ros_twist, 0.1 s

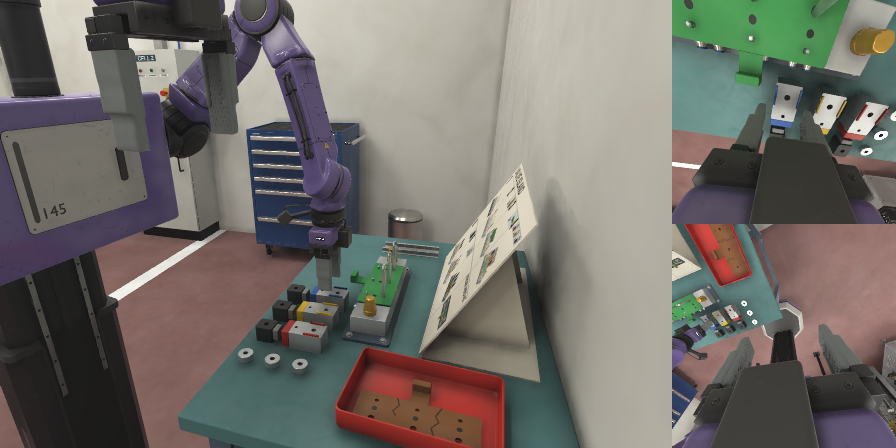R 478 -105 424, 0 0 -100, 0 -100 0, 94. L 402 289 67, 0 0 -100, 19 -98 0, 50. Base. Camera 773 -366 468, -44 82 -35, 88 47 -2

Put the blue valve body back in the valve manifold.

right_twist: {linear: {x: 0.000, y: 0.000, z: 0.000}, angular: {x: 0.00, y: 0.00, z: 0.00}}
right_gripper: {position: 0.094}
left_twist: {linear: {x: 0.005, y: 0.000, z: -0.075}, angular: {x: 0.00, y: 0.00, z: 0.00}}
left_gripper: {position: 0.050}
cmd_vel: {linear: {x: 0.000, y: 0.000}, angular: {z: 0.00}}
